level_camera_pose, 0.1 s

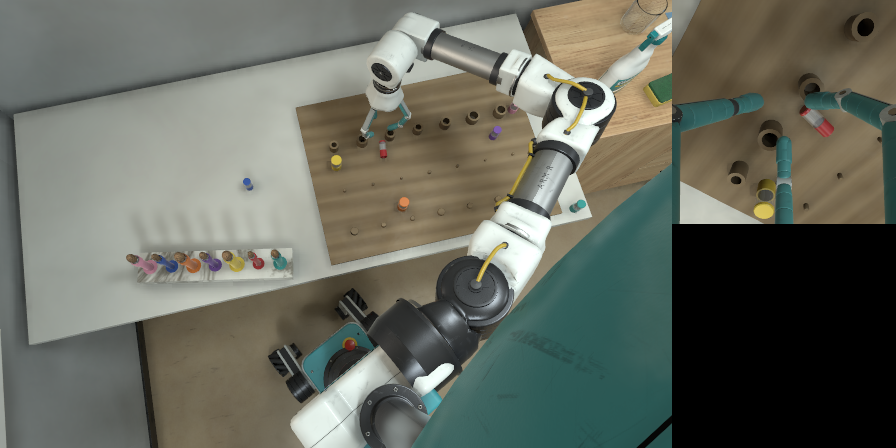R 107 1147 564, 0 100 0, 34 0 -94, 44, tips 0 -28 200, 25 14 200, -25 14 199. Base. Camera 1212, 0 97 26, 100 0 0
R527787391500600500534500406044t500500500i500500500m500500500 B500500500

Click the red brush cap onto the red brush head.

R527786390500600500515500401044
